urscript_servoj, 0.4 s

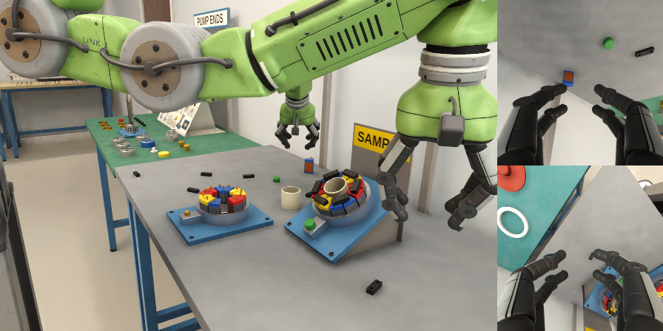R joints 45 -22 87 48 128 149 -53, 390 -461 1082, 10 9 -99, -64 77 0, 40, tips 18 -28 146, 18 28 147, -18 28 146, -18 -28 147. L joints -20 12 40 46 115 104 125, 644 137 1000, 37 44 -82, -76 65 1, 40, tips 19 28 147, 18 -28 147, -18 -28 147, -18 28 147. Torso joints 847. Base. Camera 13 -710 1263, 46 83 -31, 87 -49 -1
servoj([0.7914, -0.3765, 1.5242, 0.8421, 2.2272, 2.6008, -0.9206]) # right
rq_move(174) # right
set_thumb([0.018, -0.028, 0.146]) # right
set_index([0.018, 0.028, 0.147]) # right
set_middle([-0.018, 0.028, 0.146]) # right
set_ring([-0.018, -0.028, 0.147]) # right
servoj([-0.3458, 0.2174, 0.7052, 0.8035, 2.0077, 1.8117, 2.1793]) # left
rq_move(174) # left
set_thumb([0.019, 0.028, 0.147]) # left
set_index([0.018, -0.028, 0.147]) # left
set_middle([-0.018, -0.028, 0.147]) # left
set_ring([-0.018, 0.028, 0.147]) # left
set_torso([0.847])
set_base([0.000, 0.000, 0.0000])

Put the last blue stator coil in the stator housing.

servoj([0.7934, -0.3782, 1.5267, 0.8409, 2.2265, 2.6023, -0.9237]) # right
set_middle([-0.018, 0.027, 0.147]) # right
servoj([-0.2381, 0.5845, 0.4038, 0.5724, 2.1229, 1.5541, 2.3077]) # left
set_index([0.018, -0.029, 0.147]) # left
set_base([0.000, 0.000, -0.0001])
